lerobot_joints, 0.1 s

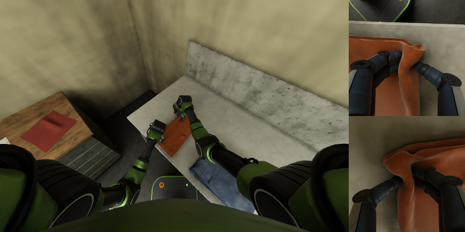R joints -16 28 62 18 -67 139, 626 -51 24, -12 -16 -98, -59 -78 20, 12, tips 0 -13 142, 12 15 144, -12 16 144. L joints -21 -4 104 -25 -87 -118, 430 109 24, -15 -14 -98, 72 66 -20, 12, tips 0 13 142, 12 -16 144, -12 -16 144. Torso joints 690. Base. Head 0 57. Camera 103 0 862, 54 0 -84, 0 -100 0
{"right_j1.pos": -15.9, "right_j2.pos": 27.8, "right_j3.pos": 61.8, "right_j4.pos": 17.9, "right_j5.pos": -67.1, "right_j6.pos": 139.4, "right_grip.pos": 9, "right_thumb_x.pos": 0.0, "right_thumb_y.pos": -13.0, "right_thumb_z.pos": 141.6, "right_index_x.pos": 11.5, "right_index_y.pos": 15.3, "right_index_z.pos": 143.9, "right_middle_x.pos": -11.5, "right_middle_y.pos": 16.3, "right_middle_z.pos": 144.2, "left_j1.pos": -21.3, "left_j2.pos": -4.2, "left_j3.pos": 104.2, "left_j4.pos": -25.4, "left_j5.pos": -86.8, "left_j6.pos": -117.6, "left_grip.pos": 9, "left_thumb_x.pos": 0.0, "left_thumb_y.pos": 13.3, "left_thumb_z.pos": 141.6, "left_index_x.pos": 11.5, "left_index_y.pos": -15.8, "left_index_z.pos": 143.7, "left_middle_x.pos": -11.5, "left_middle_y.pos": -15.7, "left_middle_z.pos": 144.4, "t1.pos": 690.2, "forward.pos": 0.0, "left.pos": 0.0, "turn_left.pos": 0.0, "pan.pos": 0.0, "tilt.pos": 57.4}

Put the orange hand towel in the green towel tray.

{"right_j1.pos": -15.6, "right_j2.pos": 27.0, "right_j3.pos": 62.7, "right_j4.pos": 18.1, "right_j5.pos": -67.4, "right_j6.pos": 139.1, "right_grip.pos": 0, "right_thumb_x.pos": 0.0, "right_thumb_y.pos": -3.1, "right_thumb_z.pos": 138.4, "right_index_x.pos": 11.5, "right_index_y.pos": 6.4, "right_index_z.pos": 141.8, "right_middle_x.pos": -11.5, "right_middle_y.pos": 7.4, "right_middle_z.pos": 142.2, "left_j1.pos": -21.9, "left_j2.pos": -4.5, "left_j3.pos": 104.2, "left_j4.pos": -25.6, "left_j5.pos": -86.9, "left_j6.pos": -116.9, "left_grip.pos": 0, "left_thumb_x.pos": 0.0, "left_thumb_y.pos": 3.3, "left_thumb_z.pos": 138.3, "left_index_x.pos": 11.5, "left_index_y.pos": -6.8, "left_index_z.pos": 141.7, "left_middle_x.pos": -11.5, "left_middle_y.pos": -5.8, "left_middle_z.pos": 141.3, "t1.pos": 689.9, "forward.pos": 0.1, "left.pos": 0.0, "turn_left.pos": 0.0, "pan.pos": 0.1, "tilt.pos": 57.3}
